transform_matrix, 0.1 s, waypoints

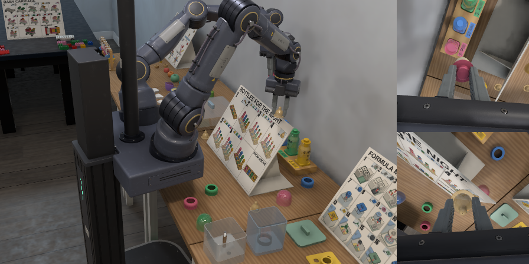R 454 -200 305, -1 0 -100, 60 -80 0, 27. L 632 73 334, 1 -14 -99, -99 -14 1, 19. Base. Camera -490 -1265 954, 44 76 -47, 87 -49 3
right matrix: 0.799 0.601 -0.007 0.454 0.601 -0.799 -0.001 -0.200 -0.006 -0.003 -1.000 0.305; gripper: 0.027
left matrix: 0.141 -0.990 0.014 0.632 -0.979 -0.141 -0.145 0.073 0.145 0.007 -0.989 0.334; gripper: 0.019
base: 0.000 0.000 0.000

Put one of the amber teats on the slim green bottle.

right matrix: 0.799 0.602 0.001 0.523 0.602 -0.799 -0.006 -0.185 -0.003 0.006 -1.000 0.327; gripper: 0.022
left matrix: 0.312 -0.949 0.046 0.662 -0.939 -0.315 -0.137 0.071 0.144 0.000 -0.990 0.274; gripper: 0.013
